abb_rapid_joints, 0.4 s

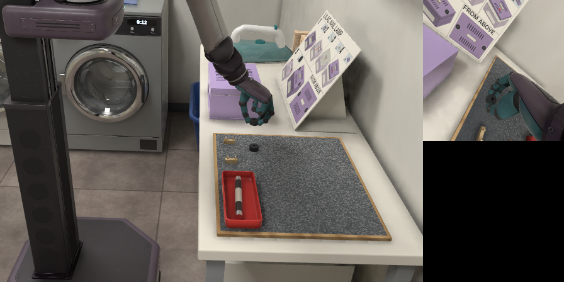R joints 41 70 30 106 15 -26 -53, 537 -80 75, 0 0 -100, 100 0 0, 18, tips 15 30 124, 24 62 125, 6 63 125, -10 42 56, -22 41 51. Torso joints 877. Base. Camera 369 -1260 685, 4 86 -50, 100 -1 5
MoveAbsJ [41.1,70.4,29.9,106.3,14.5,-26.3,-52.9], vmax, fine, tool0;
g_MoveTo 17.8;
Set_thumb [15.1,29.7,123.6];
Set_index [23.9,62.1,125.3];
Set_middle [6.0,62.9,125.0];
Set_ring [-9.9,41.6,56.5];
Set_little [-21.6,41.3,50.9];
Set_torso [877.2];
Set_base [0.0,0.0,0.0];

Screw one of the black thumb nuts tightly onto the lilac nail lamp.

MoveAbsJ [42.3,69.3,30.5,106.4,11.0,-22.3,-54.5], vmax, fine, tool0;
g_MoveTo 2.6;
Set_thumb [16.2,43.2,119.5];
Set_index [22.6,55.0,123.2];
Set_middle [5.9,55.1,121.9];
Set_ring [-10.0,43.5,55.5];
Set_little [-20.9,40.5,51.4];
Set_base [-0.1,-0.1,0.0];
